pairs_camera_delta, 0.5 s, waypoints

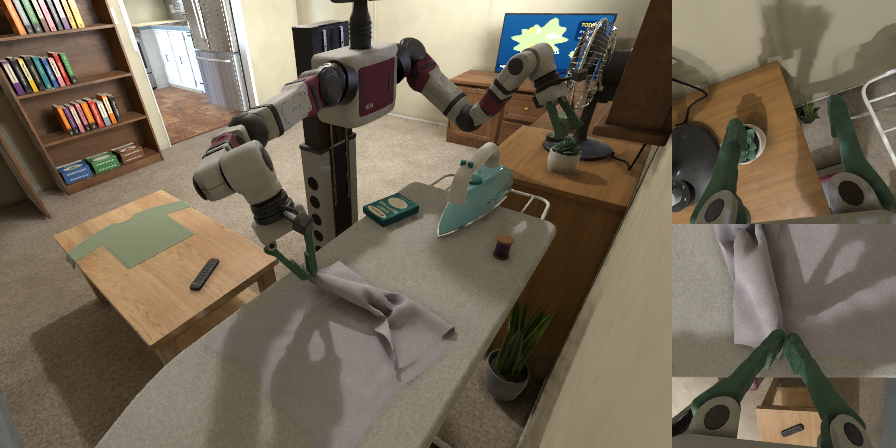R -54 82 647, 38 82 42, -84 50 -22, 1. L 630 -258 974, 44 90 3, -74 38 -56, 100. Camera 1367, -6 -82 -57

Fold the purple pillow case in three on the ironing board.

R: position x=-24 y=+32 z=+7 rotation rx=+0.5 ry=+0.0 rz=+0.0 grip=+19 | L: position x=+0 y=+0 z=+0
